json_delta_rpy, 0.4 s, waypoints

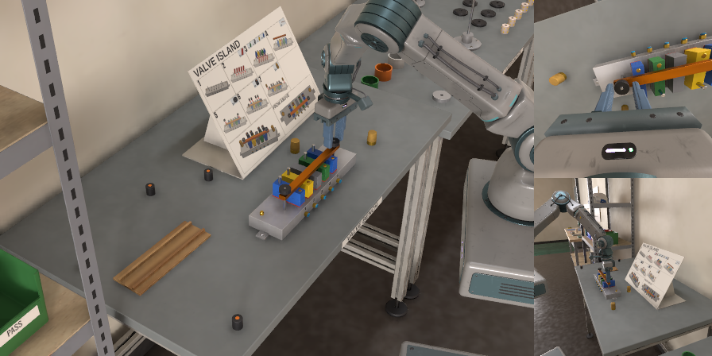R 488 -222 102, 0 0 -100, 48 88 0, 34. Base. Camera 298 1271 1148, 18 -77 -62, -97 -23 0

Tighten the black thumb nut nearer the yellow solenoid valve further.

{"arm": {"position": {"x": -0.5, "y": -0.4, "z": 3.9}, "rotation": {"roll": 0.2, "pitch": 0.1, "yaw": 0.2}}}
